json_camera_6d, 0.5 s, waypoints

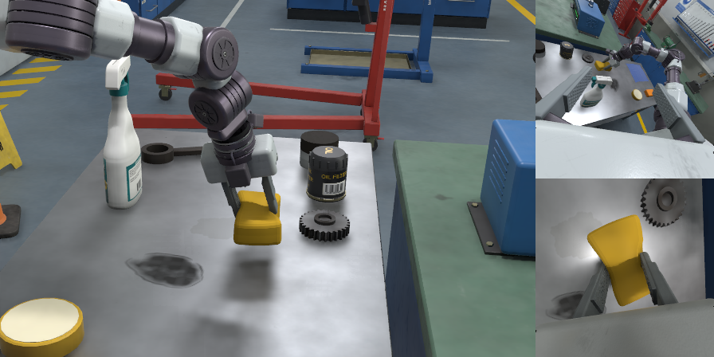R -18 55 1187, 22 75 62, 97 -13 -19, 48. L -394 -423 1289, 71 54 -45, -54 -1 -84, 104. Camera 601, 3 -91 -41
{"right": {"position": [-0.018, 0.055, 1.187], "rotation": [0.060, -0.648, 0.760, 0.973, -0.130, -0.188], "gripper": 0.048}, "left": {"position": [-0.394, -0.423, 1.289], "rotation": [0.462, -0.839, -0.286, -0.536, -0.007, -0.844], "gripper": 0.104}}

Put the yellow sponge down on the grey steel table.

{"right": {"position": [0.023, 0.105, 1.088], "rotation": [0.259, -0.631, 0.732, 0.927, -0.052, -0.372], "gripper": 0.048}, "left": {"position": [-0.392, -0.423, 1.290], "rotation": [0.462, -0.839, -0.286, -0.535, -0.007, -0.845], "gripper": 0.104}}
